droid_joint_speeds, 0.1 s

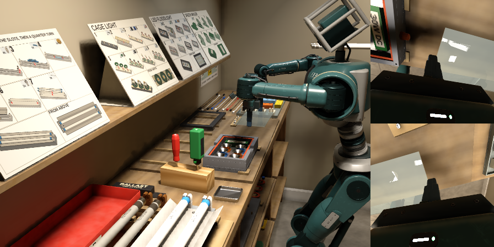R joints 93 75 -95 113 -92 88 40, 400 -360 100, 0 -3 -100, -4 -100 3, 0. L joints 93 -1 -95 85 -88 87 84, 407 -83 99, 1 3 -100, -2 -100 -3, 0. Torso joints 404. Base. Camera 52 1794 675, 32 -90 -29, -94 -33 -2

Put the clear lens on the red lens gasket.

[0.24, -0.52, -0.21, 0.12, 0.09, -0.03, 0.63, 1.00, 0.07, 0.67, 0.01, 0.59, 0.02, 0.01, -0.08, 1.00, -0.017, 0.000, 0.000, 0.00]
